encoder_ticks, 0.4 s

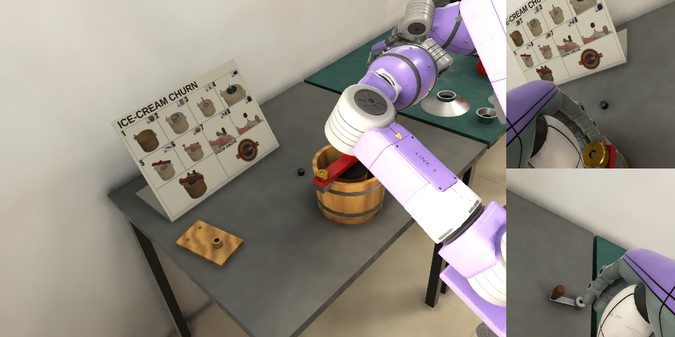R joints 135 47 -77 84 -115 86 -131, 661 -270 961, 0 0 -100, 97 -26 0, 47, tips 15 16 124, 24 77 125, 7 78 125, -10 40 66. L joints 153 4 -97 93 83 -102 116, 523 -57 942, 0 0 -100, -85 -53 0, 23, tips 16 -28 124, 24 -66 125, 6 -65 125, -10 -40 65. Torso joints 250. Base. Camera -19 678 1557, 66 -44 -61, -64 -76 -14
3589,2586,1169,3008,742,3025,563,47,15,16,124,24,77,125,7,78,125,-10,40,66,3793,2090,942,3101,2995,892,3372,23,16,-28,124,24,-66,125,6,-65,125,-10,-40,65,250,0,0,2048

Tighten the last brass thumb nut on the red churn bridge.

3589,2586,1169,3008,742,3025,563,47,15,16,124,24,77,125,7,78,125,-10,40,66,3793,2091,942,3101,2996,892,3371,4,18,-55,115,22,-50,120,5,-52,119,-10,-40,60,250,0,0,2048
